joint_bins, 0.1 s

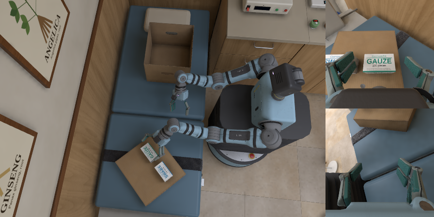R joints 56 -13 61 35 -109 144, 502 33 710, -5 64 -76, 87 -35 -36, 90. L joints 60 -4 57 -35 -80 40, 659 296 742, 55 50 -67, 68 -74 0, 120. Torso joints 69. Camera 523 546 2211, 5 -33 -94, -99 -10 -2

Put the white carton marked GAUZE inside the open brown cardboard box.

128 128 128 128 128 128 191 128 128 119 126 135 135 255 128
